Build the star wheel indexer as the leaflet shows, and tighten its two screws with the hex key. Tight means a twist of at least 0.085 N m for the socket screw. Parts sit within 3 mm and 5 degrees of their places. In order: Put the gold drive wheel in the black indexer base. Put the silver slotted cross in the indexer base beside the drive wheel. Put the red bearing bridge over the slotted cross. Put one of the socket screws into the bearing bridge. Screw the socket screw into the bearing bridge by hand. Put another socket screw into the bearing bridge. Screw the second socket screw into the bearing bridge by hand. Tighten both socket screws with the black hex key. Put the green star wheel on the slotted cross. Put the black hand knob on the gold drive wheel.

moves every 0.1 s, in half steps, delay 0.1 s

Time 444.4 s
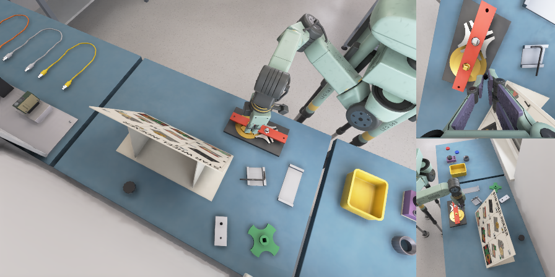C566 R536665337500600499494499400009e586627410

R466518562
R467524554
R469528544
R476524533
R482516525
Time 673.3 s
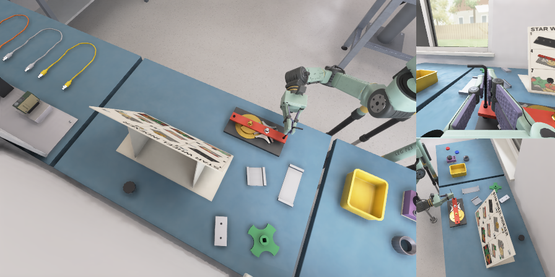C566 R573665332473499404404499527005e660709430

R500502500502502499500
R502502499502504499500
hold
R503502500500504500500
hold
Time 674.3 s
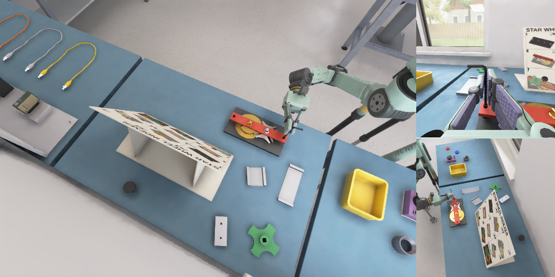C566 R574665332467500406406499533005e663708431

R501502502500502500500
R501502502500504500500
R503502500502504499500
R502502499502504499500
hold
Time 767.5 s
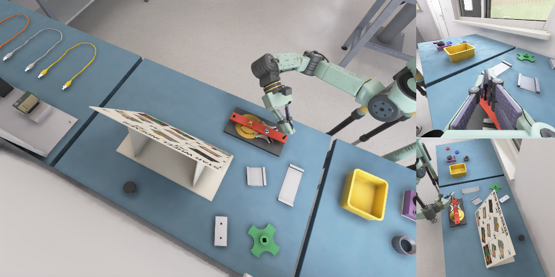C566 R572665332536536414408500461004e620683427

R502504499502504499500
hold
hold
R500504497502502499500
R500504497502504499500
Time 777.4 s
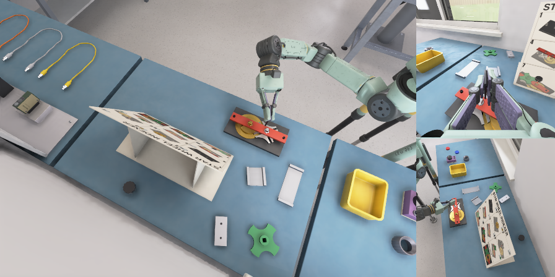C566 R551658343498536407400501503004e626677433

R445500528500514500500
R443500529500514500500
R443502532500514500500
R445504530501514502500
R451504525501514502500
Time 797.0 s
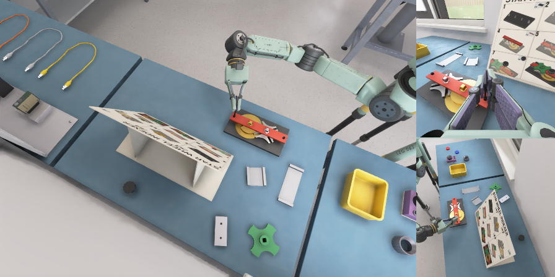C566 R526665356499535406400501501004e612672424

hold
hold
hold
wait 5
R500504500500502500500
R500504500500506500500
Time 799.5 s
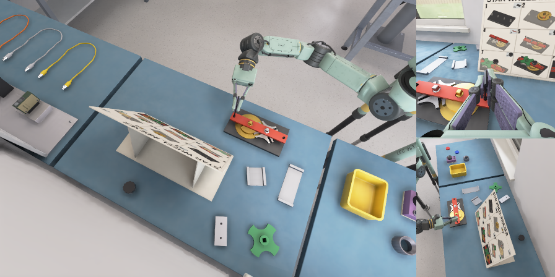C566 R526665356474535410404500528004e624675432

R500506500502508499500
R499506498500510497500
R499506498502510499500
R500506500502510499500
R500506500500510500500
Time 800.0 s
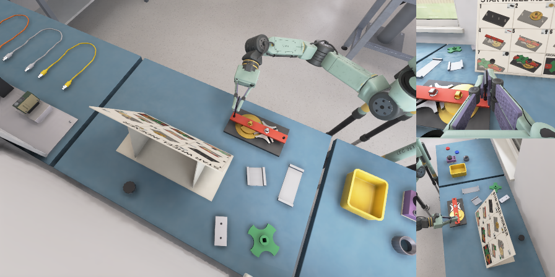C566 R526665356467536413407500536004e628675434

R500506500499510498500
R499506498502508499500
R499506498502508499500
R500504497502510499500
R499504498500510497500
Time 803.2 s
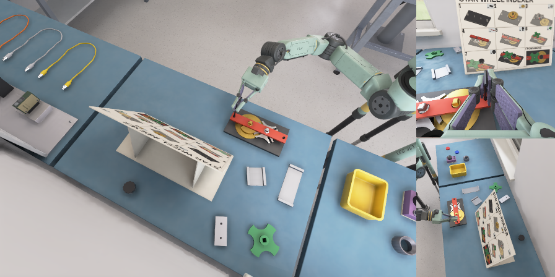C566 R527665355445536424419501559004e638670439

R500506497500506500500
R499506498500508497500
R499506498500508497500
R499506498500508497500
R500506497502508499500
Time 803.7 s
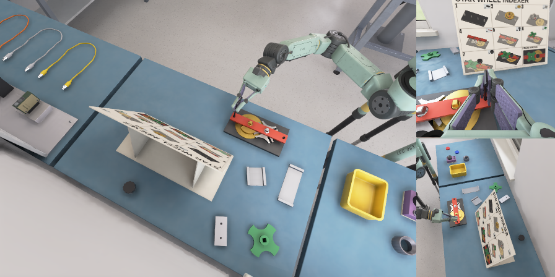C566 R527665355440536428423500564004e640667441

R500504497502508499500
hold
R499506498499504498500
hold
hold
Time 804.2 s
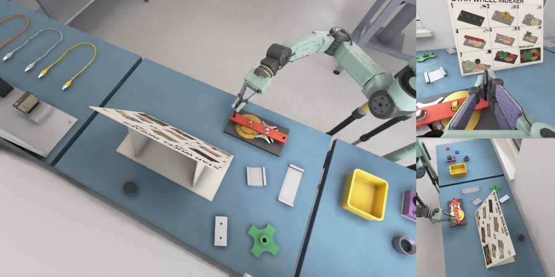C566 R527665355438535430426500567004e642665441

R499506498500504497500
hold
hold
R499506498500504500500
Re505482503
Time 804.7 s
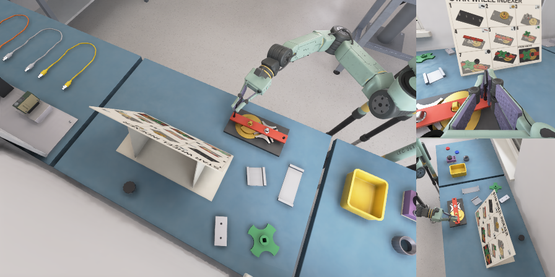C566 R527665355436536432427500569004e642663442

R499506498500504497500
hold
hold
R499506498500504500500
hold
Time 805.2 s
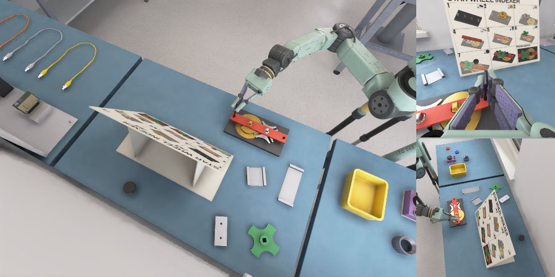C566 R527665355434536433429500570004e643660442

R499504498502504499500
R499504498500504497500
hold
R500504500499504498500
hold
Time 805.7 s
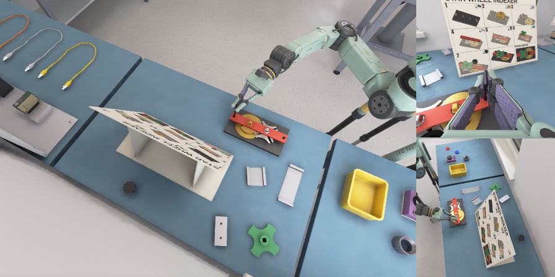C566 R527665355433536435431500572004e644658442

R499504498502504499500
hold
R500506500500504500500
R500504500499504498500
R499504498500506497500
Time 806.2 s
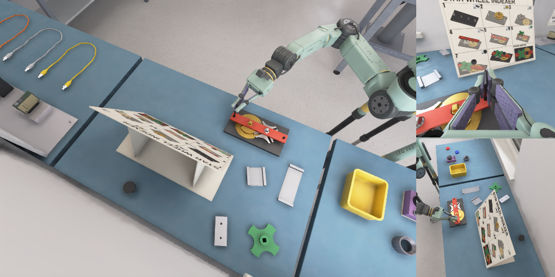C566 R527665355431535437433500574004e645655443

R499506498500508497500
R497506500502508499500
R499506498500508497500
R499506498500510497500
R499506498502510499500
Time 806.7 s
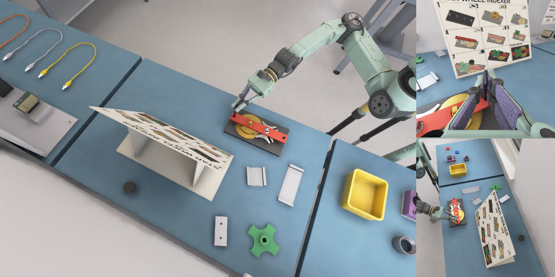C566 R527665355426536443439500579004e646647442

hold
R499506498500504497500
R499506498499504498500
R499506498499504498500
R499506498500504497500
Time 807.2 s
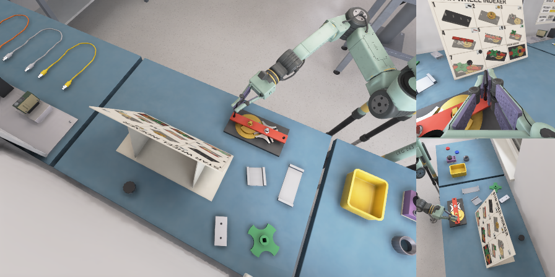C566 R527665355425536445441500581004e646644442

R499506498500504497500
R499506498500506497500
R499504498500508497500
R499506498502508499500
R499506498500508500500e496510501
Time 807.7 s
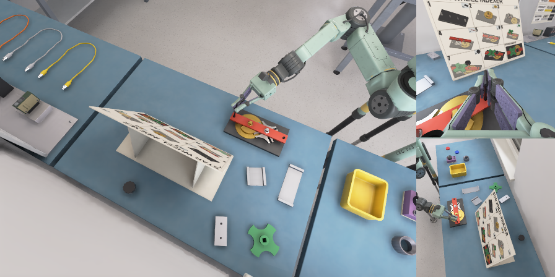C566 R527665355422536449446500584004e646644442

R499506498499508498500
R499504498500510497500
R499504498500508497500
R499506498499506498500
hold
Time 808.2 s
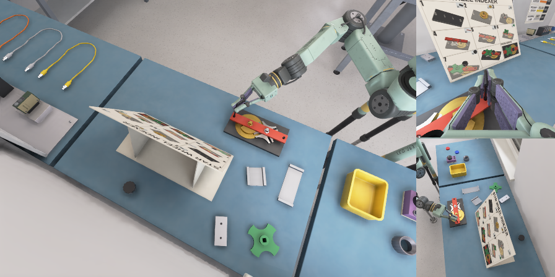C566 R527665355419536454450500587004e645647442

R499506498500504497500
R499506498500504497500
hold
R499506498499504498500
hold
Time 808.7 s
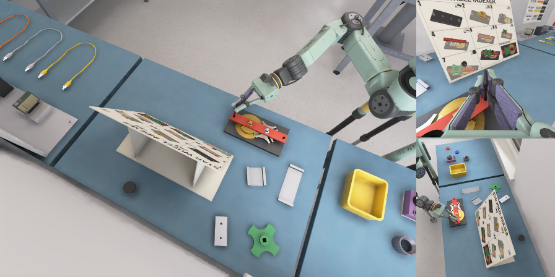C566 R527665355418536456452500588004e645649442

R499506498502504499500
hold
R499506498499504498500
R499506498499504498500
R499506498500506497500
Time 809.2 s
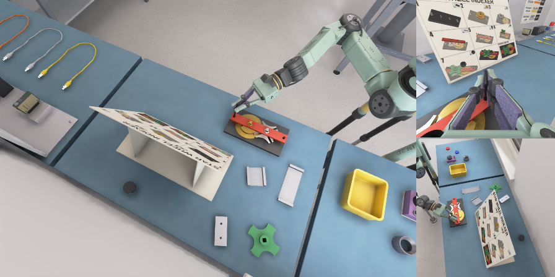C566 R527665355417536458455500589004e644651442

R499506498500508497500
R499506498499510498500
R499506498499510498500
hold
hold
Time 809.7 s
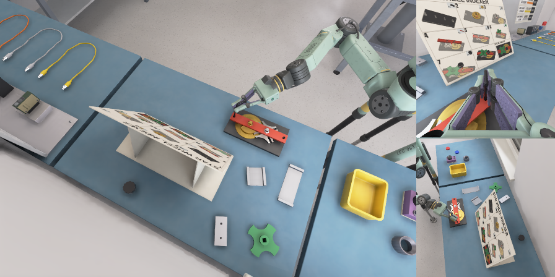C566 R527665355414536463460500592004e642654442

hold
hold
hold
hold
hold
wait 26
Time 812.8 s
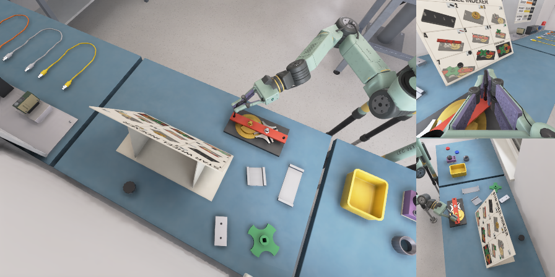C566 R527665355414536463460500592004e642654442

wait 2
R499504498500498497500
R499506498500494497500
R499506498502490499500
R499506498502490499500e508474501
R497504500499488498500
R497502500499490498500
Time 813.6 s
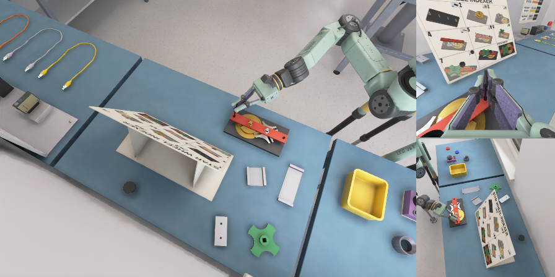C566 R527665355417536457454500589004e644649442

R499498498
R502494499501498502500
R502492499
R500492500500498500500
R500494500
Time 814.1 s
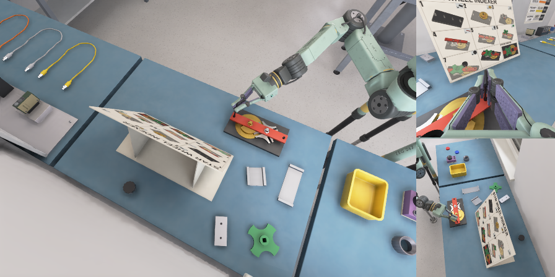C566 R527664355419537454450500587004e645645442

R500496500
R498496501
hold
hold
hold
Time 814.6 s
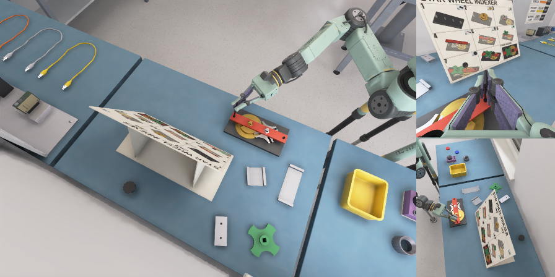C566 R527663355420537454450500587004e645644442

R504482499498494501500
R507466496498488501500
R509466495502484499500
R509476492505480496500e503466495
R509482489508474494500
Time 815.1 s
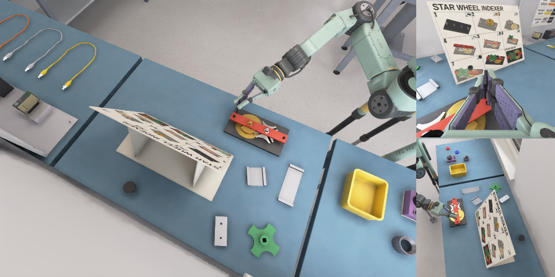C566 R528657354425538445441499581004e647636441

R513486484509468492500
R514492483509466492500
R513494481509468492500
R515496480509468492500
R513496478509468492500
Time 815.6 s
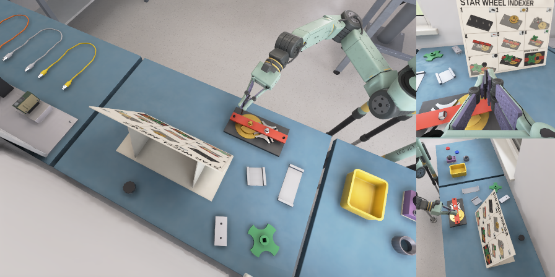C566 R532654349447548430420498560004e638648440

R512496480509468492500
R513498481509468492500
R515498480513470494500
R513498478517472499500
R514498476518470500500
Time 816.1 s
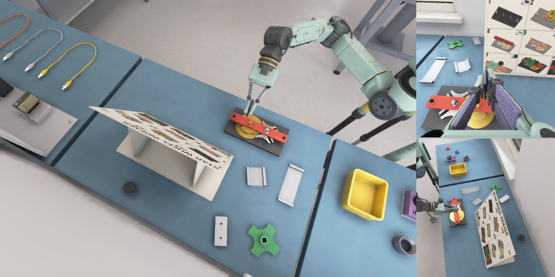C566 R536653344471558424406497535004e627648435

R514498476516470500500
R511498475516472500500
R511498475517472499500
R511498473518470500500
R511500473517470499500
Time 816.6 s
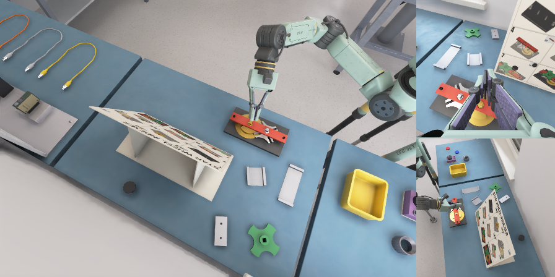C566 R539653337493571430400494504004e615642427

R511500473517470499500
R511500473516472500500
R511500473517472502500
R511500473518472500500
R510500471518470500500
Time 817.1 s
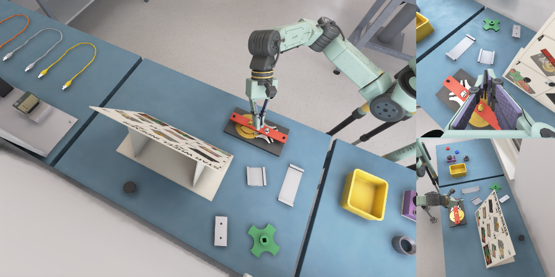C566 R542653330509580441402496479004e605636416

R510502471516470500500
R509500474515472503500
R509500474515472506500
R509500474515472511500
R508502475513474515500
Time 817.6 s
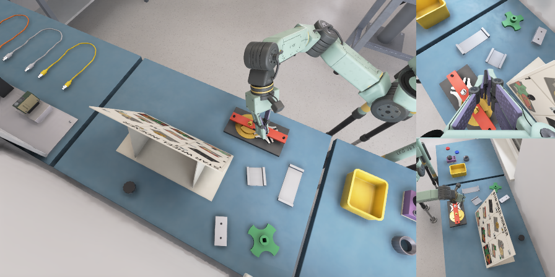C566 R545653323519588457412497453004e597631404

R507506474510474518500
R508506472510474518500
R508508472510474518500
R508508472510474518500
R508510472510474518500
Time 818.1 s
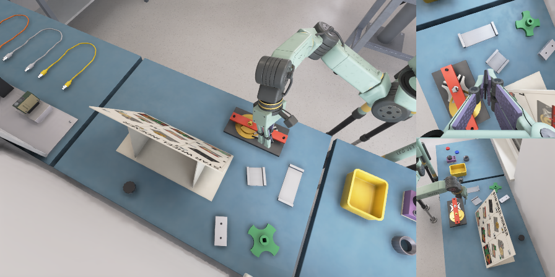C566 R547655316513595470427489432004e595628398

R508512472510474518500e496484480
R505512472510474518500
R505512472510472518500
R504512471511474519500
R503512472508474519500
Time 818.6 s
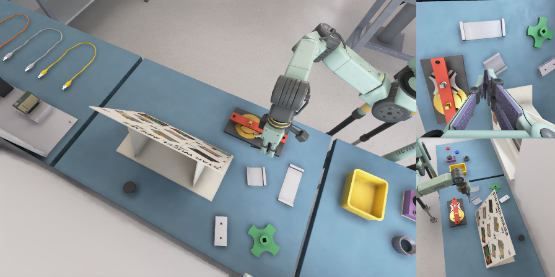C566 R549658308502598482449485415004e593625392

R503514472508474519500
R501516473510474518500
R500516469507476520500
R497516466502478522500
R496518464498480525500
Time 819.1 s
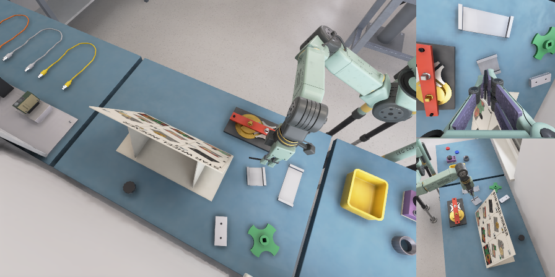C566 R549662300487598487473484405004e591624388

R496522464495480528500
R495528465493480529500
R492530468493482526500
R489534475494484521500
R490536482496488517500
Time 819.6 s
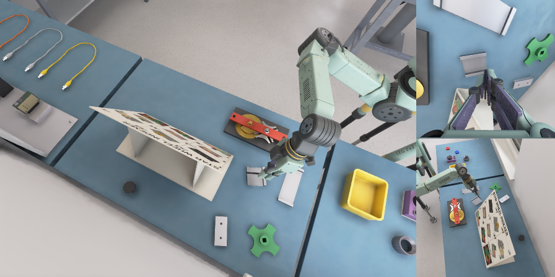C566 R546671290467592478496475403004e591627390

R492536491496494511500
R495532497
R497518500
hold
hold
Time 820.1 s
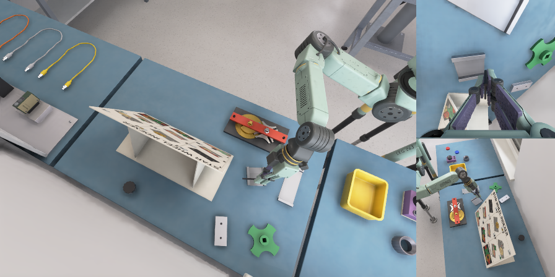C566 R546676290464590476498474404004e590630391

hold
hold
R500500500
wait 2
R501504502
R501506502
R500510503
R500514503
R501516504
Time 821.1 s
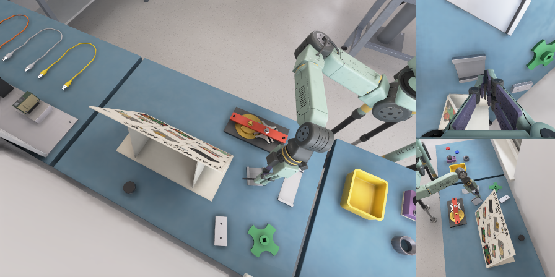C566 R546678290464590476498474404004e590631392

R501516504
R501516504
R501514504
R500510503
R500508503
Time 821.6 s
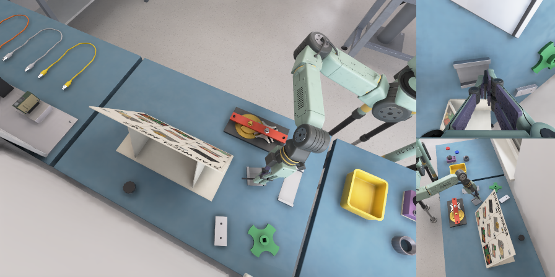C566 R546682291464590476498474404004e590633393

hold
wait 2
R500500500
R500502500
R500504500
R500506500
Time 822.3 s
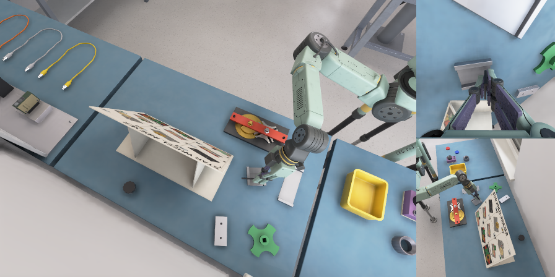C566 R546683291464590476498474404004e590634393

R500506500
R500504500
R502504499
R502504499
R502504499
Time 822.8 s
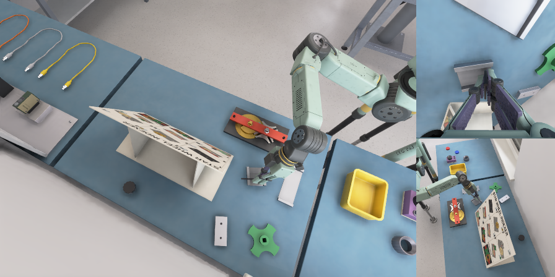C566 R546684291464590476498474404004e590634393

R500504500
R500504500
hold
hold
hold
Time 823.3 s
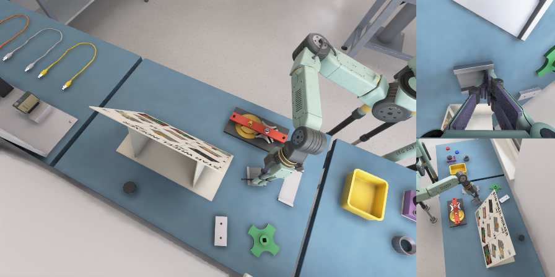C566 R546685291464590476498474404004e590634393

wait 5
R500500500500500500514
R500500500500500500512
hold
hold
hold
hold
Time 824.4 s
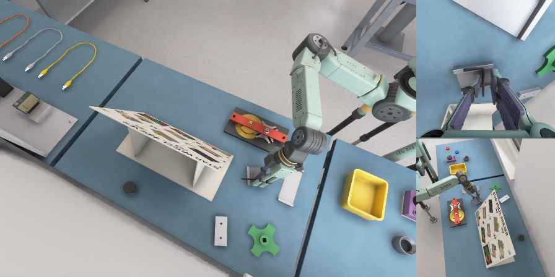C566 R546685291464590476498474404020e590634393

hold
hold
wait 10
R505490503500500500530
R511480507
R512470505502498496500
